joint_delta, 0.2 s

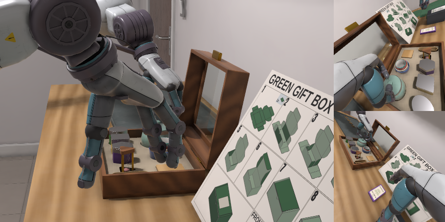R joints 96 88 -48 99 105 -70 -22, 647 -565 165, 0 0 -100, 85 53 0, 119, tips 21 -14 152, 30 130 154, 6 130 155. L joints 142 28 -111 98 93 -43 29, 772 -73 84, -7 -2 -100, -72 69 4, 11, tips 24 -36 133, 26 -80 135, 9 -54 93. Torso joints 348. Base. Camera 582 -1235 423, 17 95 -26, 98 -17 1

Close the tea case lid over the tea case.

R514499487499499498501500t500500500i500500500m500500500 L483506523499488483499501t500500500i500500500m500500500 T502
